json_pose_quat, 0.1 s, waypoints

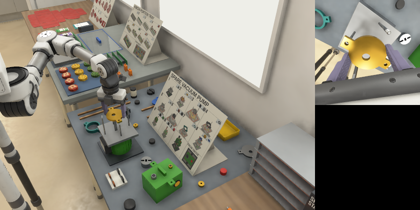R 577 -24 212, 0 1 -100, 71 -70 0, 73. Base. Camera 315 -946 953, 36 71 -60, 88 -48 -3
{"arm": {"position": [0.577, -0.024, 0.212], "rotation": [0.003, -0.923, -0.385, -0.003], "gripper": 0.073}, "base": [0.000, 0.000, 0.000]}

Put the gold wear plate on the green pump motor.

{"arm": {"position": [0.577, -0.024, 0.211], "rotation": [-0.002, -0.924, -0.381, 0.001], "gripper": 0.063}, "base": [0.001, 0.000, 0.000]}
